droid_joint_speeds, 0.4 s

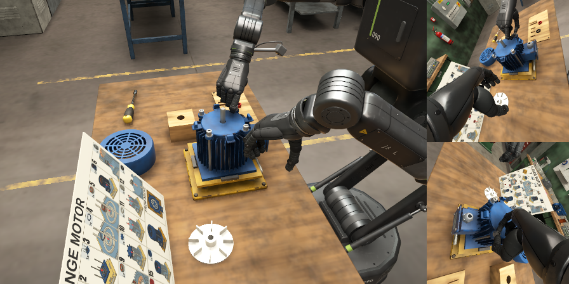R joints 90 27 -96 94 75 -47 10, 513 6 183, 11 -5 -99, 48 88 1, 2, tips 17 35 105, 19 58 108, 6 45 63, -10 43 56, -22 42 51. L joints 50 49 -24 94 82 -89 -28, 497 288 243, 0 0 -100, -57 82 0, 59, tips 15 -10 125, 21 -84 126, 4 -84 125, -13 -85 122, -28 -87 109. Torso joints 305. Base. Camera 720 756 702, -15 -76 -64, -98 20 -1

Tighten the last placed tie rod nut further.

[0.01, 0.00, -0.02, 0.02, -0.05, 0.00, 0.09, 1.00, 0.002, 0.000, 0.000, 0.000, 0.000, 0.000, 0.000, 0.000, 0.000, 0.000, 0.000, 0.000, 0.000, 0.000, 0.000, 0.00, 0.00, 0.00, 0.00, 0.00, 0.00, 0.00, 0.38, 0.000, 0.000, 0.000, 0.000, 0.000, 0.000, 0.000, 0.000, 0.000, 0.000, 0.000, 0.000, 0.000, 0.000, 0.000, 0.000, 0.000, 0.000, 0.000]
